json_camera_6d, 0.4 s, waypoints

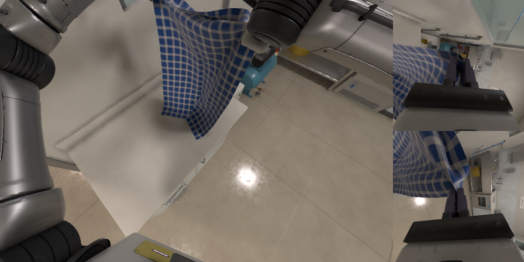R 149 -251 320, 18 -51 84, 39 -75 -53, 3. L -137 -483 431, 18 -52 84, 40 -74 -54, 13. Base. Head 18 64. Camera 698, 0 -44 -90
{"right": {"position": [0.149, -0.251, 0.320], "rotation": [-0.901, -0.429, -0.064, 0.394, -0.747, -0.535], "gripper": 0.003}, "left": {"position": [-0.137, -0.483, 0.431], "rotation": [-0.901, -0.428, -0.073, 0.396, -0.741, -0.542], "gripper": 0.013}, "base": [0.000, 0.000, 0.000], "head": [0.316, 1.118]}

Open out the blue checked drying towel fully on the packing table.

{"right": {"position": [0.149, -0.305, 0.239], "rotation": [-0.922, -0.385, -0.029, 0.311, -0.697, -0.646], "gripper": 0.000}, "left": {"position": [-0.137, -0.536, 0.350], "rotation": [-0.923, -0.384, -0.037, 0.313, -0.690, -0.653], "gripper": 0.006}, "base": [0.000, 0.000, 0.000], "head": [0.314, 1.118]}
